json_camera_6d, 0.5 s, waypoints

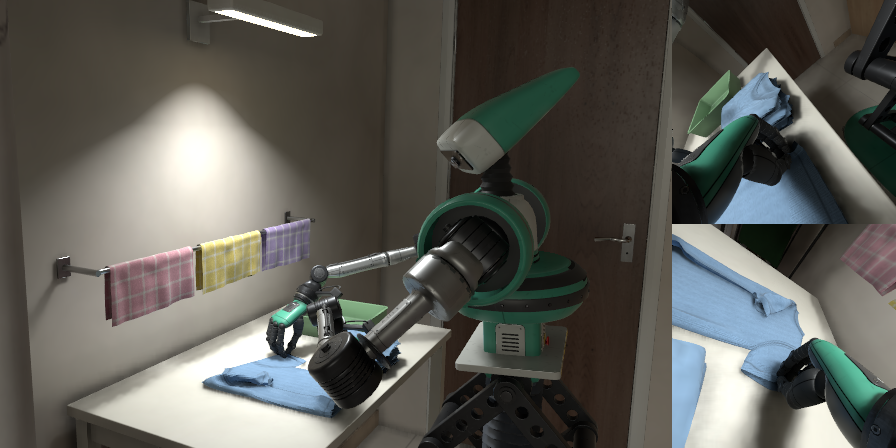R -130 340 1580, -7 99 9, -76 1 -65, 0, tips 16 46 119, 20 58 124, 4 56 122, -12 58 121, -28 60 109. L 35 369 1413, -2 99 15, -48 13 -87, 0, tips 15 -44 120, 20 -57 124, 5 -56 123, -12 -56 122, -28 -58 109. Base. Camera 1414, 1 -99 -15
{"right": {"position": [-0.130, 0.340, 1.580], "rotation": [0.652, 0.109, -0.751, -0.756, 0.007, -0.655], "gripper": 0.000, "thumb": [0.016, 0.046, 0.119], "index": [0.020, 0.058, 0.124], "middle": [0.004, 0.056, 0.122], "ring": [-0.012, 0.058, 0.121], "little": [-0.028, 0.060, 0.109]}, "left": {"position": [0.035, 0.369, 1.413], "rotation": [0.878, 0.090, -0.471, -0.479, 0.127, -0.869], "gripper": 0.000, "thumb": [0.015, -0.044, 0.120], "index": [0.020, -0.057, 0.124], "middle": [0.005, -0.056, 0.123], "ring": [-0.012, -0.056, 0.122], "little": [-0.028, -0.058, 0.109]}, "base": [0.000, 0.000, 0.000]}

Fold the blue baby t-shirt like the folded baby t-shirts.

{"right": {"position": [-0.136, 0.341, 1.576], "rotation": [0.652, 0.109, -0.751, -0.756, 0.007, -0.655], "gripper": 0.000, "thumb": [0.019, 0.069, 0.106], "index": [0.020, 0.038, 0.117], "middle": [0.005, 0.049, 0.121], "ring": [-0.012, 0.053, 0.121], "little": [-0.027, 0.055, 0.109]}, "left": {"position": [0.031, 0.370, 1.407], "rotation": [0.878, 0.089, -0.470, -0.478, 0.125, -0.869], "gripper": 0.000, "thumb": [0.020, -0.071, 0.106], "index": [0.020, -0.037, 0.116], "middle": [0.004, -0.047, 0.120], "ring": [-0.012, -0.052, 0.122], "little": [-0.027, -0.053, 0.109]}, "base": [0.000, 0.000, 0.000]}
